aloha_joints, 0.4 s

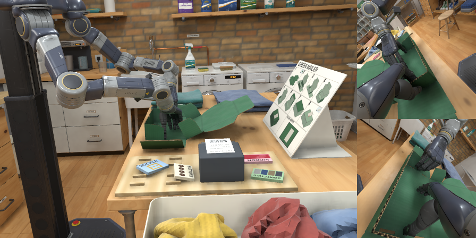R joints 39 47 -79 65 82 -61 -67, 509 -104 875, 2 3 -100, 18 98 3, 96, tips 16 -13 122, 21 105 124, 4 107 126, -12 107 122, -28 104 102. L joints 32 49 -76 65 83 -69 -66, 481 65 890, -7 -1 -100, -2 100 -1, 0, tips 16 -40 124, 20 -52 124, 5 -53 126, -12 -48 120, -27 -49 110. Torso joints 695. Base. Camera 627 -1327 1283, -6 96 -28, 100 5 -5
[0.557, 0.854, -1.326, 1.135, 1.452, -1.210, -1.150, 0.00, 0.016, -0.040, 0.124, 0.020, -0.052, 0.124, 0.005, -0.053, 0.126, -0.012, -0.048, 0.120, -0.027, -0.049, 0.110, 0.688, 0.826, -1.372, 1.141, 1.435, -1.066, -1.169, 1.00, 0.016, -0.013, 0.122, 0.021, 0.105, 0.124, 0.004, 0.107, 0.126, -0.012, 0.107, 0.122, -0.028, 0.104, 0.102, 0.695, 0.000, 0.000, 0.000]

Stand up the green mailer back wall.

[0.559, 0.848, -1.330, 1.131, 1.444, -1.201, -1.155, 0.00, 0.016, -0.068, 0.110, 0.020, -0.040, 0.119, 0.005, -0.040, 0.119, -0.012, -0.048, 0.120, -0.027, -0.049, 0.110, 0.700, 0.870, -1.351, 1.226, 1.420, -1.132, -1.065, 0.63, 0.015, 0.011, 0.124, 0.021, 0.082, 0.125, 0.004, 0.085, 0.126, -0.012, 0.088, 0.122, -0.027, 0.092, 0.107, 0.694, 0.000, 0.000, 0.000]
